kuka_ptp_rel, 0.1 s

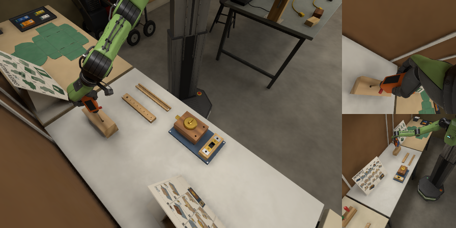R joints 30 47 55 -90 50, 418 -657 247, -35 0 -94, 10 -99 -4, 36, tips 15 20 124, 21 71 126, 4 71 125, -12 71 121. Torso joints 936. Base. Camera 928 -480 806, -51 18 -84, 32 95 1

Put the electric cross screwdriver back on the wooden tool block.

PTP_REL {A1 -0.18, A2 -0.12, A3 -0.16, A4 0.52, A5 -0.10}
GRIP(20.8)
